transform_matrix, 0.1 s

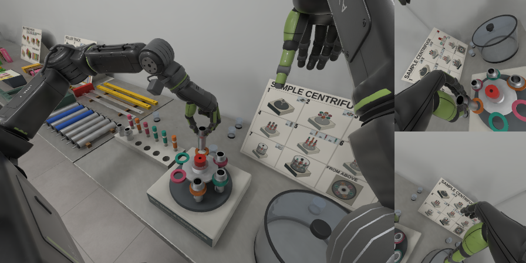R 520 -212 422, 0 0 -100, 100 0 0, 96, tips 15 -12 123, 21 106 124, 4 106 125, -13 107 122, -28 104 102. L 480 -29 221, 0 0 -100, -60 80 0, 16, tips 14 -29 124, 23 -58 125, 6 -62 125, -10 -43 56, -22 -42 51. Base. Camera 164 -307 550, 57 54 -62, 67 -74 -3
right matrix: -0.001 1.000 -0.002 0.520 1.000 0.001 0.000 -0.212 0.000 -0.002 -1.000 0.422; gripper: 0.096; thumb: 0.015 -0.012 0.123; index: 0.021 0.106 0.124; middle: 0.004 0.106 0.125; ring: -0.013 0.107 0.122; little: -0.028 0.104 0.102
left matrix: -0.798 -0.603 -0.001 0.480 -0.603 0.798 -0.001 -0.029 0.001 0.000 -1.000 0.221; gripper: 0.016; thumb: 0.014 -0.029 0.124; index: 0.023 -0.058 0.125; middle: 0.006 -0.062 0.125; ring: -0.010 -0.043 0.056; little: -0.022 -0.042 0.051
base: 0.000 0.000 0.000

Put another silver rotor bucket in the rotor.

right matrix: -0.001 1.000 -0.002 0.520 1.000 0.001 -0.001 -0.212 -0.001 -0.002 -1.000 0.422
left matrix: -0.798 -0.603 0.000 0.480 -0.603 0.798 -0.002 -0.029 0.002 -0.002 -1.000 0.218; gripper: 0.001; thumb: 0.014 -0.049 0.118; index: 0.022 -0.051 0.122; middle: 0.005 -0.050 0.120
